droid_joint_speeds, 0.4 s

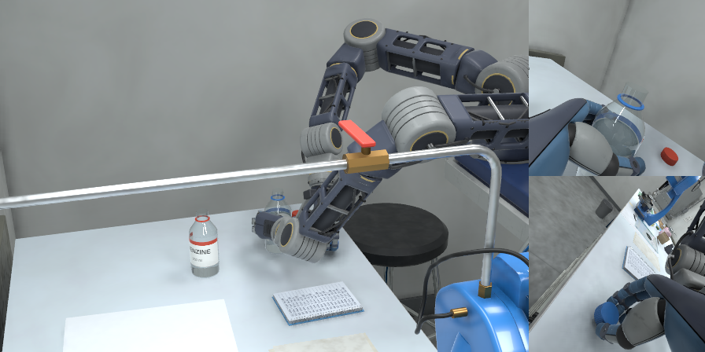R joints -123 -80 -116 116 -70 29 -35, 620 -89 28, 0 0 -100, 24 97 0, 22, tips 12 22 105, 18 57 106, 3 55 105, -10 50 102. L joints 9 77 27 82 74 50 -74, 714 -153 65, -51 -79 -34, -84 54 0, 46, tips 13 -8 104, 18 -65 106, 3 -69 105, -10 -71 102. Torso joints 580. Camera 1086 1294 787, -21 -90 -38, -97 24 -2

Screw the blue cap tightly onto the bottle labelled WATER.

[0.24, 0.31, 0.44, 0.22, 0.36, 0.26, 0.01, 0.92, 0.003, 0.003, -0.001, 0.000, 0.000, 0.000, 0.000, 0.000, 0.000, 0.000, 0.000, 0.000, 0.00, 0.00, 0.00, 0.00, 0.00, 0.00, 0.00, 0.67, 0.001, -0.032, -0.005, 0.000, 0.020, -0.003, 0.000, 0.015, -0.003, 0.000, 0.006, 0.000, 0.000]
